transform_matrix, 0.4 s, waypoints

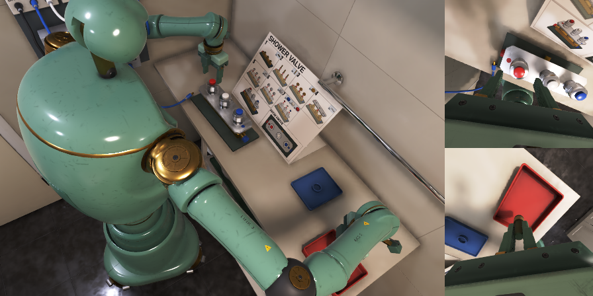R 335 -616 908, 0 0 -100, -85 -53 0, 15. L 491 97 967, 0 0 -100, 0 -100 0, 64. Base. Camera -110 -510 1762, 42 36 -84, 71 -70 6
right matrix: 0.530 -0.848 0.002 0.335 -0.848 -0.530 0.004 -0.616 -0.003 -0.004 -1.000 0.908; gripper: 0.015
left matrix: 1.000 -0.001 0.000 0.491 -0.001 -1.000 0.002 0.097 0.000 -0.002 -1.000 0.967; gripper: 0.064
base: 0.000 0.000 0.000

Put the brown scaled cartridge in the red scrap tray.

right matrix: 0.493 -0.870 0.000 0.329 -0.870 -0.493 -0.003 -0.636 0.003 0.001 -1.000 0.883; gripper: 0.000
left matrix: 1.000 0.000 -0.002 0.491 0.000 -1.000 0.002 0.097 -0.002 -0.002 -1.000 0.967
